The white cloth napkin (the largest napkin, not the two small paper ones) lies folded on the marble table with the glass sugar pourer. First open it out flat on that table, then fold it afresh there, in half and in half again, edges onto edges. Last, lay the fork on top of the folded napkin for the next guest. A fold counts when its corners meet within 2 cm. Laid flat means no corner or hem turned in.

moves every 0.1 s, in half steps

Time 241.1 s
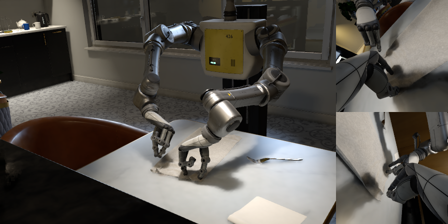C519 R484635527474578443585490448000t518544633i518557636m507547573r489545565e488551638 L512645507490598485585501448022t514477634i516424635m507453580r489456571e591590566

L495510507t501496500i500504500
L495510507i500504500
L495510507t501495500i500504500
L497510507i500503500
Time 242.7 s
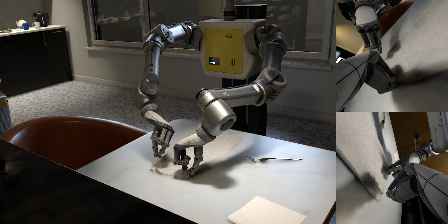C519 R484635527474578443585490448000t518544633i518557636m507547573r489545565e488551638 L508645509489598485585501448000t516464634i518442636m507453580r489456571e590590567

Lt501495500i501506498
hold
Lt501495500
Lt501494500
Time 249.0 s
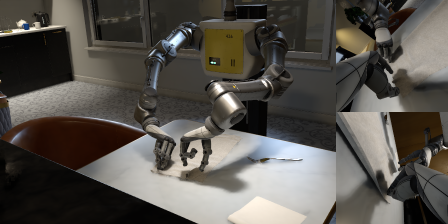C519 R485645522478574437584482449000t518547634i518557636m507549568r489547560e490568638 L513636507486598488585506447027t514479634i517419636m507453580r489456572e594586564

Rt503526488 L495480507
Rt503526488
Rt503526488
Rt503526488
Rt503526487
Rt503527487
Rt503526488 L501500503
Rt503526488
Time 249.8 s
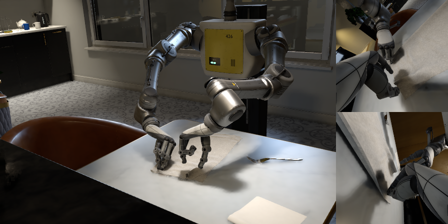C519 R485645522478574437584481449000t518547634i518557636m507549568r489547560e490568638 L512634507486598488585506447027t514479634i517419636m507453580r489456572e594586564

Rt503526488 L499500502
Rt503526487
Rt503526487
Rt503526487
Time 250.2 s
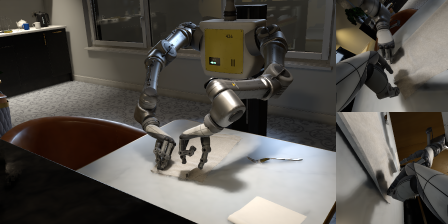C519 R485645522478574437584481449000t518547633i518557636m507549568r489547560e490568638 L512635507486598488585506447027t514479634i517419636m507453580r489456572e594586564

Rt503526488 L498502506
Rt503526488 L495506507
Rt503526488 L488512508501500503500
Rt503526488 L481516510500500506500
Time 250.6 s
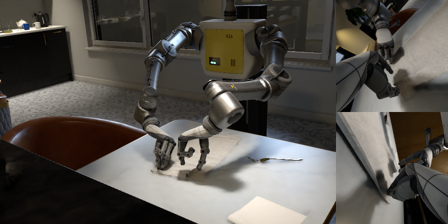C519 R485645522478574437584482449000t518547634i518557636m507549568r489547560e490568638 L510637508484598488585507447027t514479634i517419636m507453580r489456572e593586565

Rt503526487 L479518511500500506500
Rt503526487 L482520513500500504500
Rt503526488 L488518510
Rt503526488 L493516508
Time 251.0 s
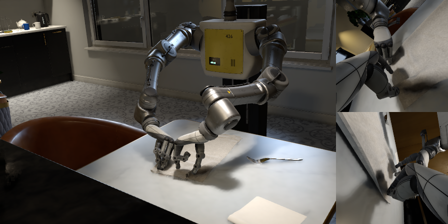C519 R485645522478574437584481449000t518547634i518557636m507549568r489547560e490568638 L507641509482598489584510447027t514479634i517419636m507453580r489456572e590589566

Rt503526488 L496512505
Rt503526488 L499508504
Rt503526487
Rt503526487 L500500504
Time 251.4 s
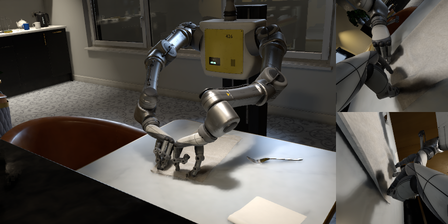C519 R485645522478574437584481449000t518547634i518557636m507549568r489547560e490568638 L506643509482598489584510447027t514479634i517419636m507453580r489456572e589589566

Rt503526487
Rt503526488
Rt503526488 Lt500501500
Rt503526488 L501502503t499504500i499496500
Rt503526488 L501508503t499507500i500493500
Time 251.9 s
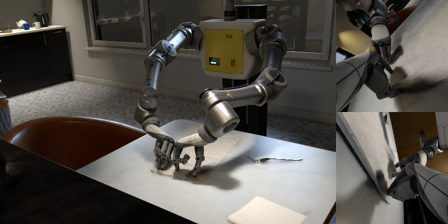C519 R485645522478574437584481449000t518547634i518557636m507549568r489547560e490568638 L506643509482598488584509447031t513482634i516417636m507453580r489456572e590590567

Rt503526487 L502508501t499510500i500490500
Rt503526487 L506502500t498510500i500490500
Rt503526487 L511500498t499509500
Rt503526488 L514500497t499507500
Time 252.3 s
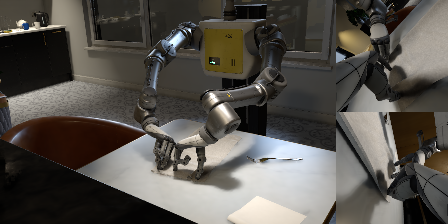C519 R485645522478574437584481449000t518547633i518557636m507549568r489547560e490568638 L508644509482598488584509447046t512491634i516406636m507452580r489456572e590590567

Rt503526488 L512500496t499505499
Rt503526488 L512500496
Rt503526487i506470485 L512500496
Rt503526487 L511498498
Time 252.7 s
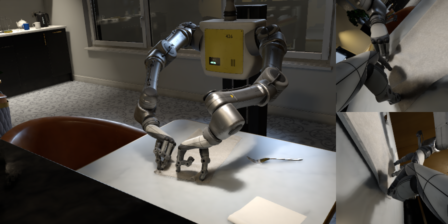C519 R485645522478574437584481449000t518547634i518557636m507549568r489547560e490568638 L510644507482598488584509447049t511494633i516405636m507452580r489456572e590589566

Rt503526487 L509498499
Rt503526487
Rt503526487 L501492503t500499501
Rt503526487 L500482504
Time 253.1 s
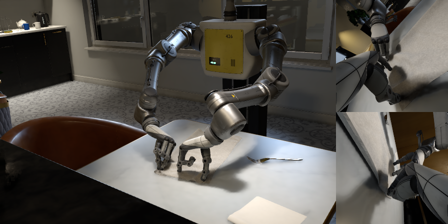C519 R485645522478574437584481449000t518547633i518557636m507549568r489547560e490568638 L511643507482598488584509447050t511495634i516405636m507452580r489456572e591589566

Rt503526488 L498470506
Rt503526488 L495464509t500498500
Rt503526488 L489462511
Rt503527487 L486464514
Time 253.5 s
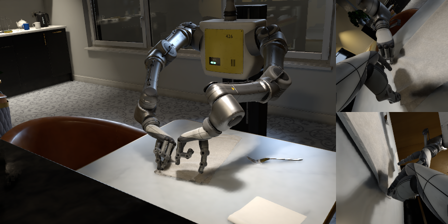C519 R485645522478574437584481449000t518547634i518557636m507549568r489547560e490568638 L509636508482598488584509447048t511493634i516405636m507452580r489456572e593588565

Rt503527487 L489476511
Rt503527487
Rt503526487
Rt503527487
Rt503527487
R505502504t503526487
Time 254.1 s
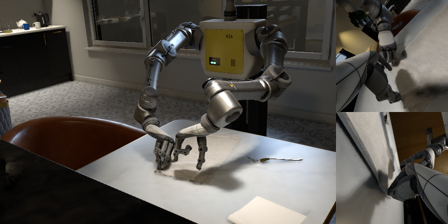C519 R485645522478574437584481449000t518547634i518557636m507549568r489547560e490568638 L508634509482598488584509447047t512493634i516405636m507452580r489456572e593587565

R505494504t503526487
R504478506t503527487
R500462511t503526487
R496452528501502503500t503526487
